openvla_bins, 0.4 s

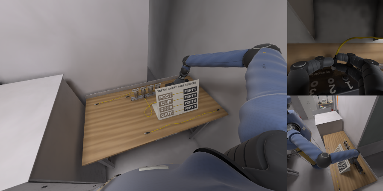R 331 -36 1094, -18 74 64, -95 4 -31, 5, tips 0 -15 158, 15 13 159, -15 12 160. Base. Head -15 48. Camera 850, 0 -66 -75

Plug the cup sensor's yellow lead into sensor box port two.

139 124 129 130 99 111 0 128 128 128 128 128 128 128 128 128 128 128 128 128 128
